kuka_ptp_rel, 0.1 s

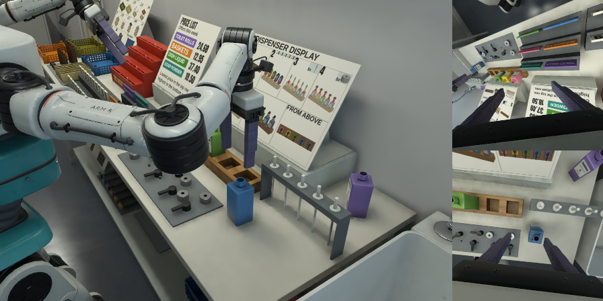R joints 87 78 -75 103 -88 102 43, 406 -437 997, 0 0 -100, -31 -95 0, 88. L joints 91 55 -73 91 -67 74 -164, 540 174 1090, 21 -60 -77, 41 77 -48, 128. Torso joints 365. Base. Camera -177 -895 1445, 66 55 -51, 64 -77 0

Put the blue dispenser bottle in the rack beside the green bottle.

R: PTP_REL {A1 -1.13, A2 1.67, A3 -0.45, A4 0.40, A5 -0.33, A6 -1.63, A7 -1.12}
L: PTP_REL {A1 -0.01, A2 -0.02, A3 -0.01, A4 -0.05, A5 0.00, A6 0.00, A7 -0.03}
